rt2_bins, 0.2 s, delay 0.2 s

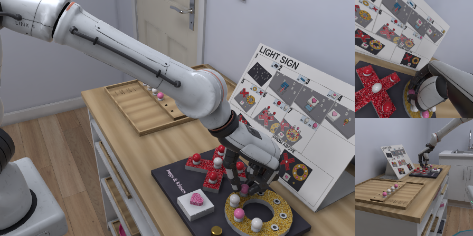R 543 -370 62, -6 0 -100, 85 -52 -5, 11, tips 21 48 176, 33 80 177, 9 81 177, -15 61 79, -31 59 72. Base. Camera 51 -742 639, 51 67 -54, 79 -61 0

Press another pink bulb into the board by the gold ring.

0 127 128 127 130 127 128 255 128 128 128 128 128 128 128 128 128 128 128 128 128 128 128 128 128 128
